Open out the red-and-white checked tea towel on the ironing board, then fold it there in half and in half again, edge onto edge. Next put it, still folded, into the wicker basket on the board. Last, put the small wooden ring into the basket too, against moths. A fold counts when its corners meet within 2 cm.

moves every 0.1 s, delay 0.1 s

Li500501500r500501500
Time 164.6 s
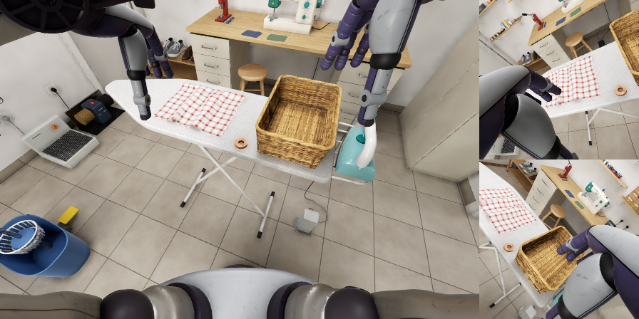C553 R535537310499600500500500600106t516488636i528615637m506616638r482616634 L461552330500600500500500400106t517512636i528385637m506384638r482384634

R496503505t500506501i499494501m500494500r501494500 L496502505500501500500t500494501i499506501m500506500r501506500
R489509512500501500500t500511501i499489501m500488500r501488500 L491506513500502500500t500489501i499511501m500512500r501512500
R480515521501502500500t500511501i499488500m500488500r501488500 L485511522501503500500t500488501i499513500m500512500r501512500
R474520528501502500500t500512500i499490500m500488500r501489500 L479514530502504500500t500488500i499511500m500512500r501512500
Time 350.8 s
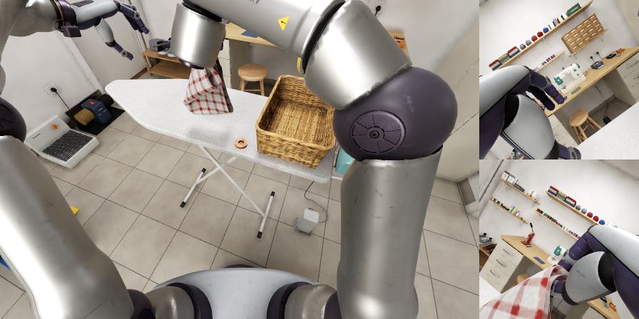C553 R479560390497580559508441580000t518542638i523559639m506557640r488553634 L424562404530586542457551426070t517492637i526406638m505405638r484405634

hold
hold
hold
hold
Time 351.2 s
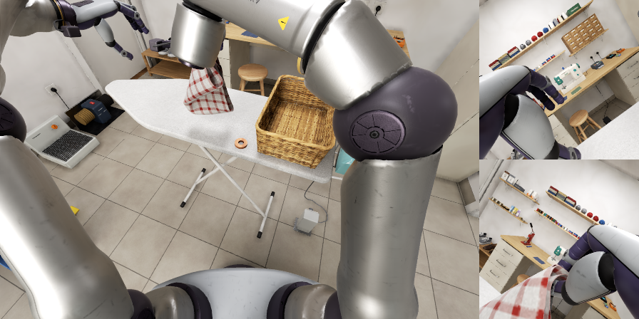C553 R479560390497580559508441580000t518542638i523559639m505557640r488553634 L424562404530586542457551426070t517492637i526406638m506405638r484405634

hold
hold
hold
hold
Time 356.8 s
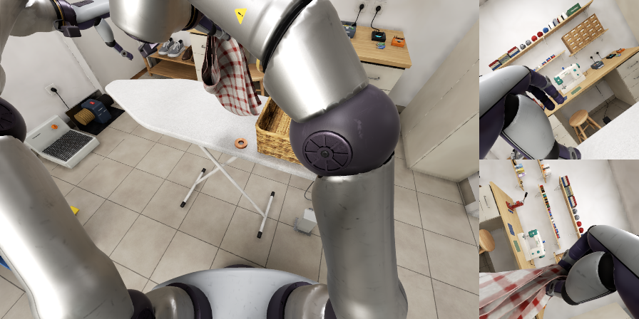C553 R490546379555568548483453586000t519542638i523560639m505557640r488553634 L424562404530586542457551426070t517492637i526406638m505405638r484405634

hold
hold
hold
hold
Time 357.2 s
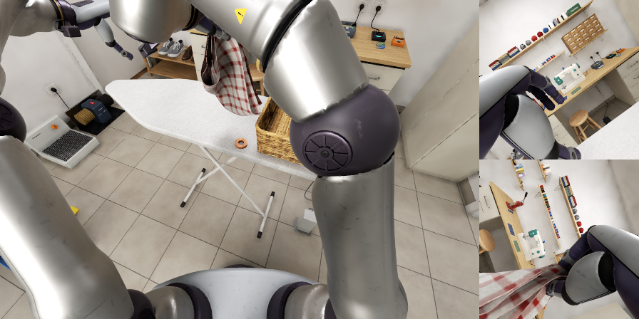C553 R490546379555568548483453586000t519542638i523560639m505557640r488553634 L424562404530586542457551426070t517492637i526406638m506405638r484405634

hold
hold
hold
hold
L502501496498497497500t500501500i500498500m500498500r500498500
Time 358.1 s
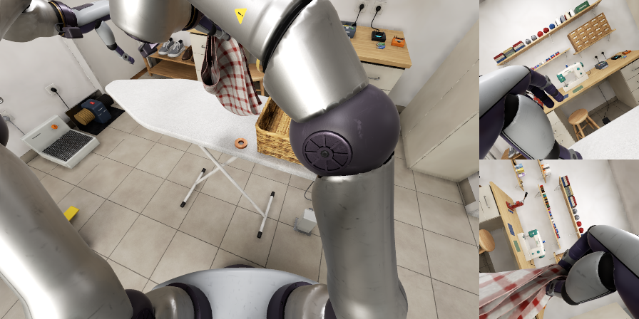C553 R490546379555568548483453586000t519542638i523560639m506557640r488553634 L426564400535584540468551420090t517502637i527396638m505395638r483395634

L509505481496489488500m500497500
L508505480496489488500
L509505480496489488500
L510505480497489489500
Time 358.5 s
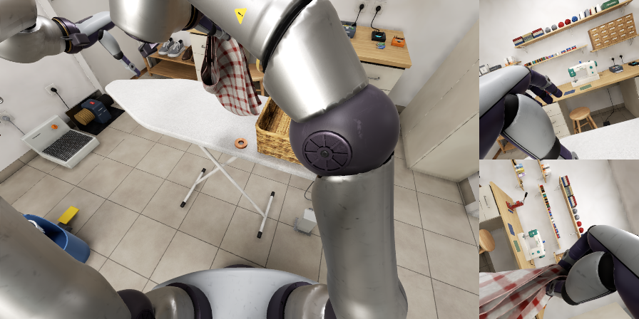C553 R490546379555568548483453586000t519542638i523560639m505557640r488553634 L430565392543580542492550414100t517507637i528391638m506391638r483390634

L509506480498489489500
L509506479498489488500
L510506479498489488500
L510507478499489489500
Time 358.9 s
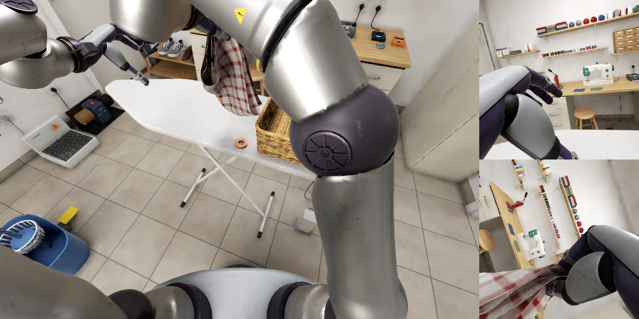C553 R490546379555568548483453586000t519542638i523560639m505557640r488553634 L434567383549573548516547413100t517507637i528391638m506391638r483390634

L511507477499489488500
L511507476500490488500
L512507476501490488500
L512508475501490488500
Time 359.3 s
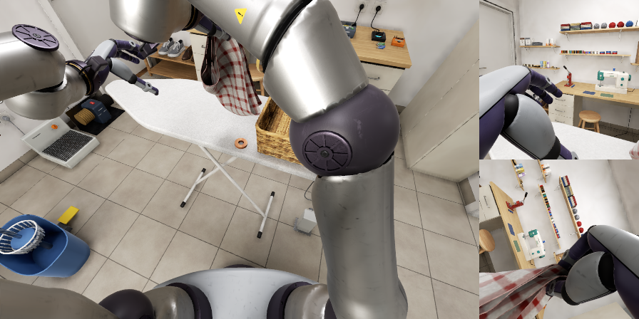C553 R490546379555568548483453586000t519542638i523560639m506557640r488553634 L439570373553563556538542417100t517507637i528391638m506391638r483390634

L513508476501490488500
L516505480503492488500
L519503484504493488500
L522500488504494488500
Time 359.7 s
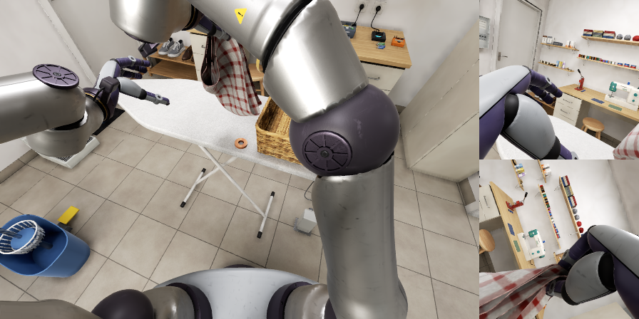C553 R490546379555568548483453586000t519542638i523560639m505557640r488553634 L446572364555551566556536426100t517507637i528391638m506391638r483390634

L524498490505495488500
L526498491506496489500
L526497491506496489500
L528497491506496489500
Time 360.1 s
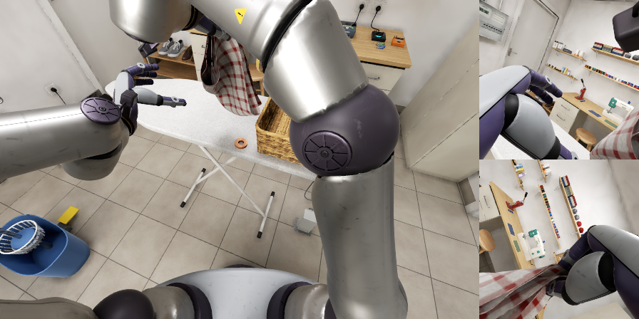C553 R490546379555568548483453586000t519542638i523560639m506557640r488553634 L456570360557536574568531433100t517507637i528391638m506390638r483390634

L529497491507497489500
L529497491508497490500
L529497491509497491500
L526497492508497492500
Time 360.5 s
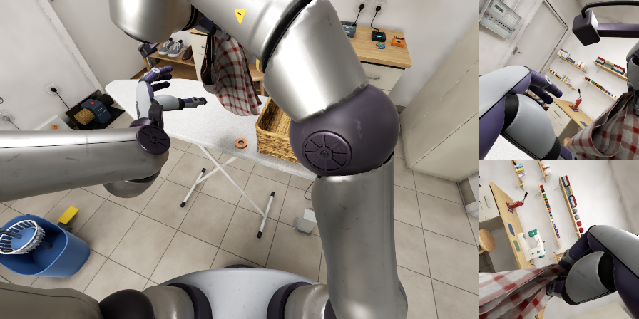C553 R490546379555568548483453586000t519542638i523559639m506557640r488553634 L468568356556518581576527441100t517507637i528391638m506390638r483390634

L520498493507498494500
L512499496504499496500
hold
hold
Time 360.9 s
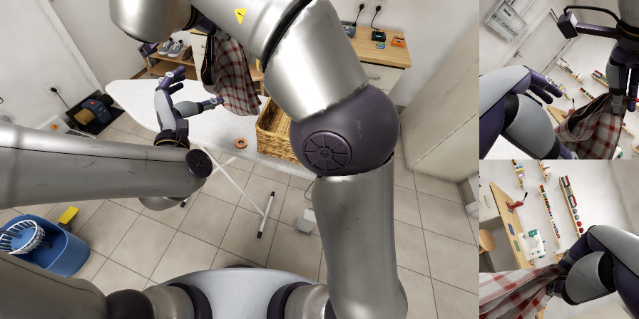C553 R490546379555568548483453586000t519542638i523559639m506557640r488553634 L476567353555507583580525445100t517507637i528391638m506390638r483390634

hold
L504499508500498500500t500495500i500505500m500505500r500504500
L509498517499496499500
L512498522499496498500i500505500m500505500r500504500
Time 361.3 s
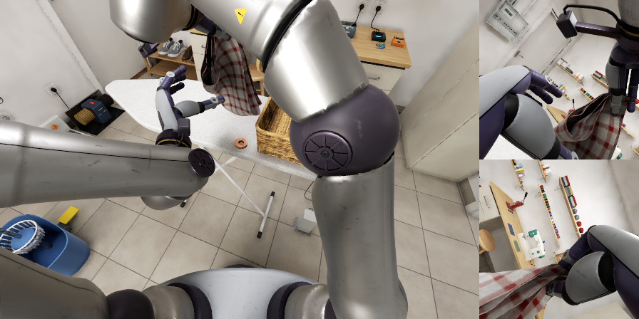C553 R490546379555568548483453586000t519542638i523559639m506557640r488553634 L477567356553507584581525447094t517504637i528394638m506393638r483392634

L512498522499495498500t500497500i500505500m500505500r500504500
L511499521499495498500t500496500i500505500m500505500r500504500
L510499518499496498500t500496500i500505500m500505500r500504500
L506499511t500496500i500505500m500505500r500504500
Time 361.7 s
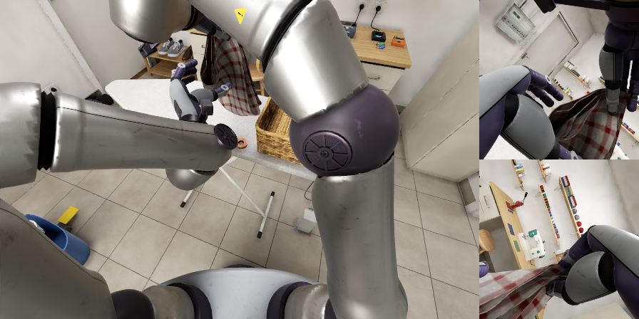C553 R490546379555568548483453586000t519542638i523559639m505557640r488553634 L481566365548507588585521452083t517499637i527400638m505399638r484397634

L502500504500499500500t500497500i500505500m500505500r500504500
Lt500497500i500505500m500505500r500504500
Lt500497500i500505500m500505500r500504500
Lt500497500i500505500m500505500r500505500
